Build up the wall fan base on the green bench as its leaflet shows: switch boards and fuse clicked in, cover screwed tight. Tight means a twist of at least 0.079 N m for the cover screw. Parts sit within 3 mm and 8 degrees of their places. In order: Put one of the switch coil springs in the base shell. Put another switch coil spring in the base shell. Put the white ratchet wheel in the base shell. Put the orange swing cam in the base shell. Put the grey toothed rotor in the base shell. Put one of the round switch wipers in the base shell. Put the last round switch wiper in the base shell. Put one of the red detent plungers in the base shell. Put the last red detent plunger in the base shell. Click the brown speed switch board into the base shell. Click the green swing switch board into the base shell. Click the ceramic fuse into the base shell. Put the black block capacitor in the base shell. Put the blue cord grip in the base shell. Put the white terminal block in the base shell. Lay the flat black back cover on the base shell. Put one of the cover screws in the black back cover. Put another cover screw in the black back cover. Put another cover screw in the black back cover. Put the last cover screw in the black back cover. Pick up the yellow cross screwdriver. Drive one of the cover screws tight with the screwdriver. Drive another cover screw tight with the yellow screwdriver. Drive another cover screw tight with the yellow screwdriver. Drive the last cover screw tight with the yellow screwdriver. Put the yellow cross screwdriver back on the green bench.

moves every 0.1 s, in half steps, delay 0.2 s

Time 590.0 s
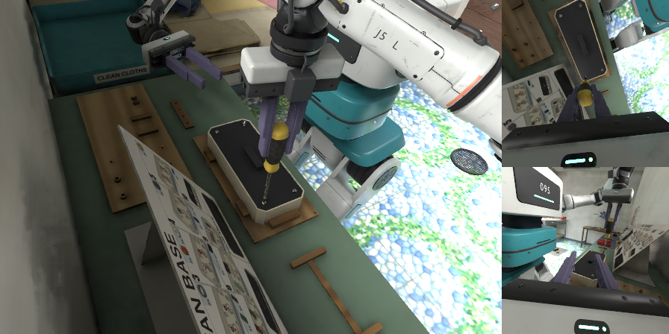C548 R489611414575507434434500425044e468583524 L520598346500600500598500522029e582550310

L498508501499558498500
L498508501499556498500
L502508499500556500500
L499508498502558499500
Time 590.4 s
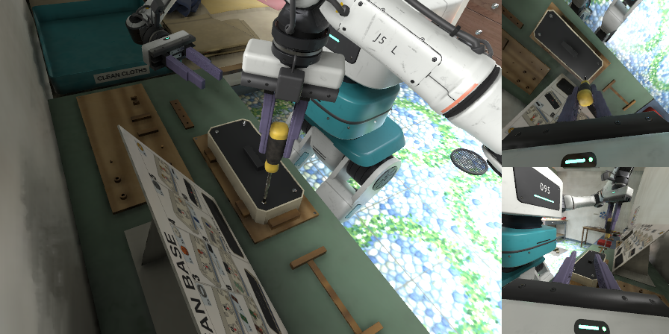C548 R489611414575507434434500425044e468583524 L520598346500600500598500478029e581553309

L500508497502558499500
L502508499500558500500
L500508500500558500500
L498508501499558498500
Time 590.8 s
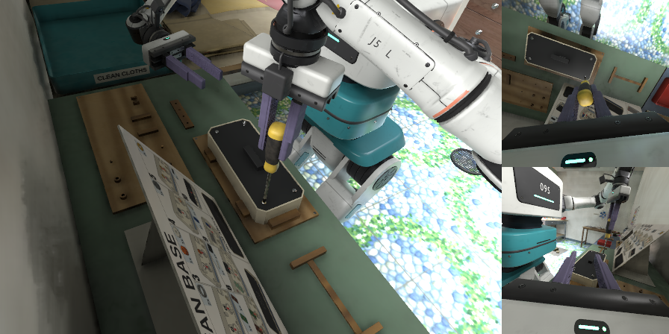C548 R489611414575507434434500425044e468583524 L520598346500600500580500440029e580555309

L498508501499558498500
L502508499500558500500
L502502499500542500500
L502498499500516500500
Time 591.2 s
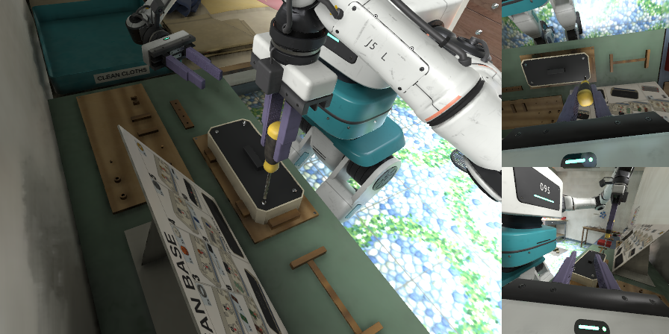C548 R489611414575507434434500425044e468583524 L519598346500600499547499412029e578557309

L502496499500498500500
L502496499500492500500
L502498499500494500500
L500498500
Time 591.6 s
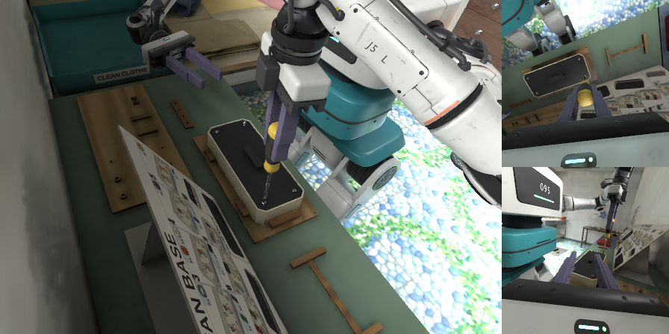C548 R489611414575507434434500425044e468583524 L520598346500600500531500405029e579559309

L500496500
L500494500
hold
hold
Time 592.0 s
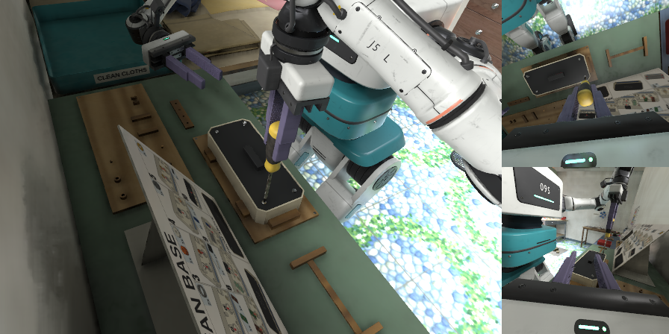C548 R489611414575507434434500425044e468583524 L520597346500600500534500406029e579558309

hold
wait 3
Le506490501
L502500499500480500500e514472502
L502498499500444500500e525448507
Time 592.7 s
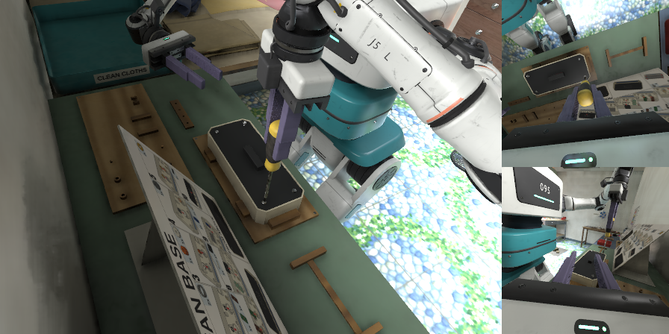C548 R489611414575507434434500425044e468583524 L520597346500600500534500406029e579558309

L500498500500418500500e524446510
L500498500500410500500e516466508
L498498501500412500500e508480504
L500500500500412500500e505486504
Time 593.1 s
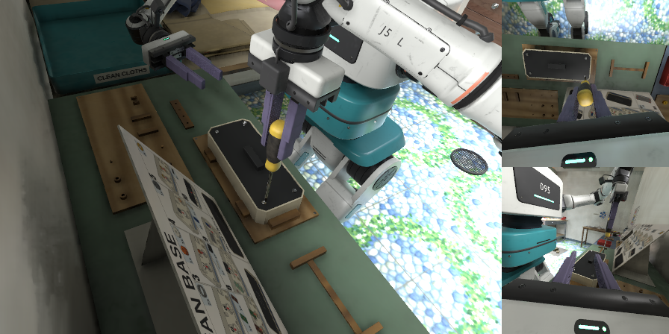C548 R489611414575507434434500425044e468583524 L520596346500600499572499431029e583549310

L500500500500412500500e505486504
L502500499500412500500e505486504
L502498499500412500500e503486505
L500498500500410500500e505486507
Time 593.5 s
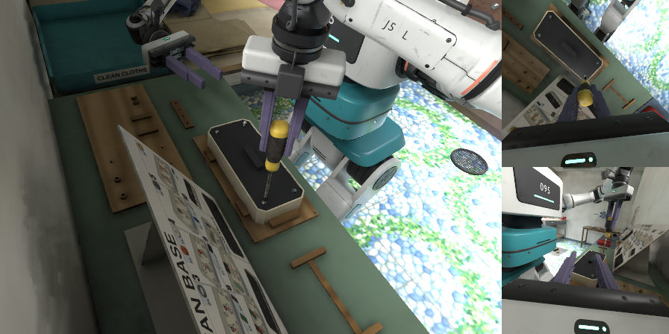C548 R489611414575507434434500425044e468582524 L520596346500600500600500499029e585545311

L501500502500410500500e503484508
L501500502500412500500e505484507
L500500500500412500500e505484507
L499500498502412499500e503486508
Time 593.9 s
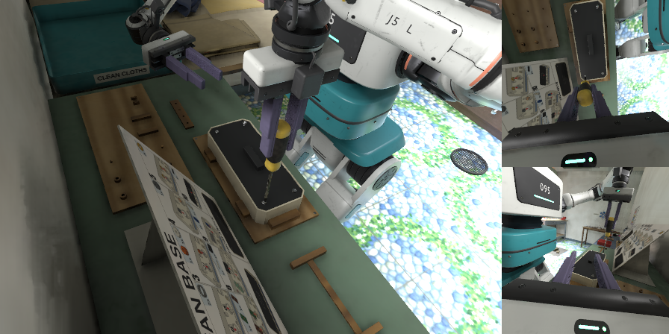C548 R489611414575507434434500425044e468583524 L521596346500600500583500556029e586542312

L498498501500410500500e505484507
L500498500500410500500e505484507
L501500502500412500500e505484507
L500500503500412500500e505486507
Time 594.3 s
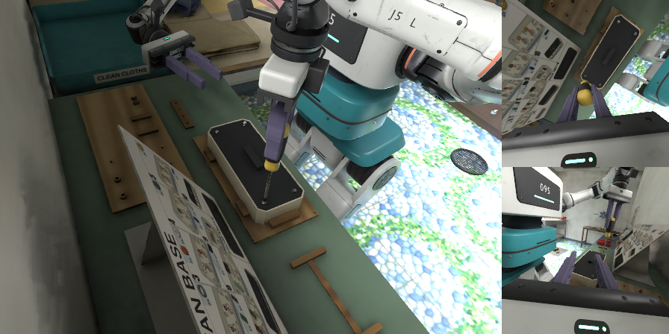C548 R489611414575507434434500425044e468583524 L520596346500600500529500596029e587539314

L500500500500412500500e506484508
L499500498502410499500e509484509
L498500501500410500500e505492504
L500498500500412500500e504492502
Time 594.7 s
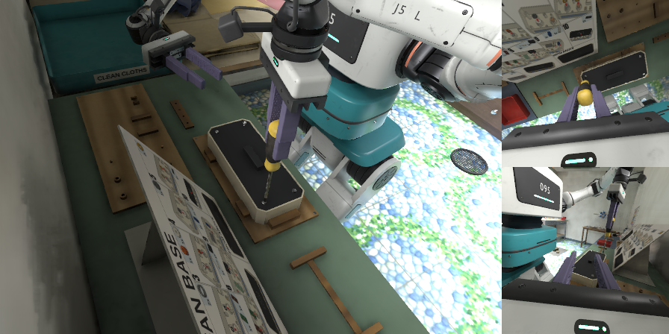C548 R489611414575507434434500425044e468583524 L520597347500600501462499593029e588535315

L501500502500412500500e506488505
L500500500500410500500e509484509
L500500500500410500500e508482511
L500498500500412500500e508480511
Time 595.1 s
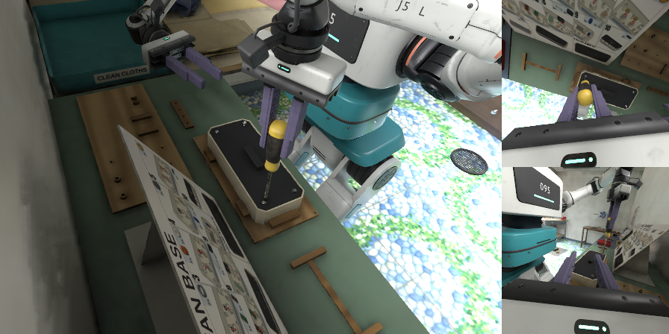C548 R489611414575507434434500425044e468582524 L520597347500600501412499548029e589533316

L500498500500412500500e508482511
L499498498500412500500e508480511
L498500501500432500500
L500500500500468500500
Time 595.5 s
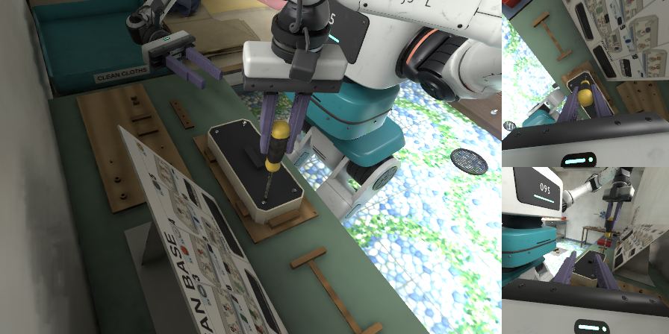C548 R489611414575507434434500425044e468583524 L520597346500600500402500482029e590529319

hold
hold
L500500500500500500500
hold
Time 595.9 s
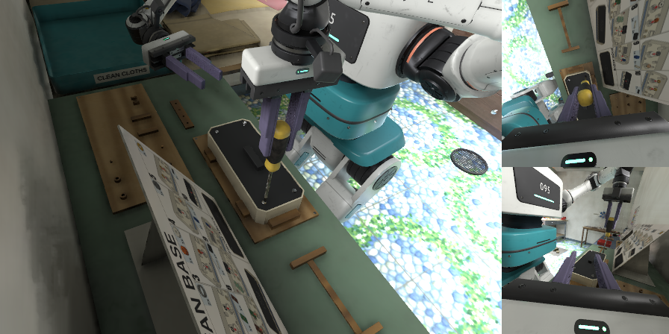C548 R489611414575507434434500425044e468582524 L520597346499600500408500460029e591527320

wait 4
L498498501
hold
hold
L500500500
hold
hold
hold
L500502500
L500504500
L500504500
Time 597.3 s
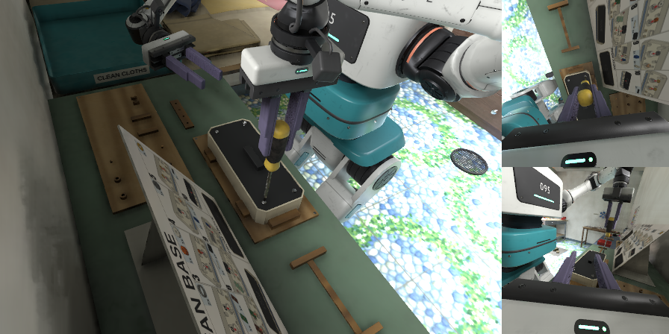C548 R489611414575507434434500425044e468582524 L519596346499600500408500460029e590527320

L500504500
L500504500
L500506500
L500506500
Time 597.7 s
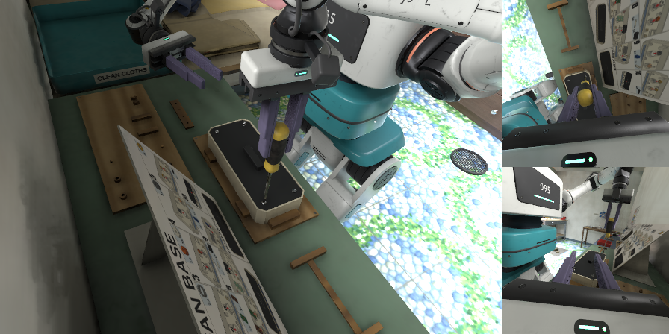C548 R489611414575507434434500425044e468582524 L519598346499600501408500460029e590527320

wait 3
L500504500
hold
L500506500
hold
L500508500
hold
L500508500500512500500
L500508500500534500500
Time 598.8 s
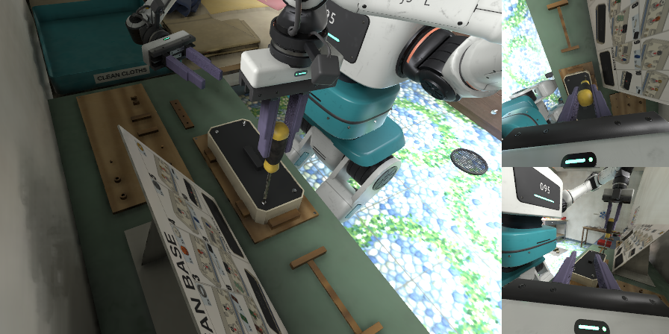C548 R489611414575507434434500425044e468582524 L519598346499600500408500460029e590527320

L500508500500552500500
L500508500500558500500
L503508498501558502500
L503508498501556502500
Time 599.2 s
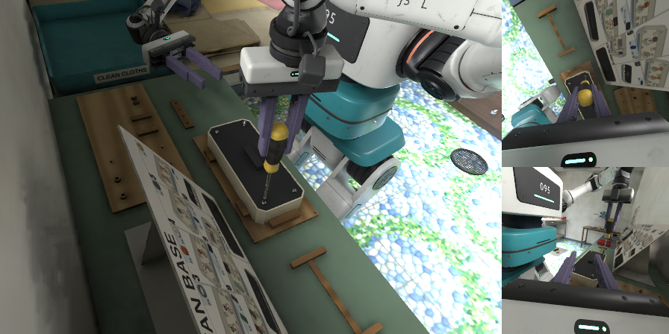C548 R489611414575507434434500425044e468582524 L519598347500600500402500482029e589529319

L500508500500558500500
L498508501499558498500
L500508500500558500500
L500508500500558500500
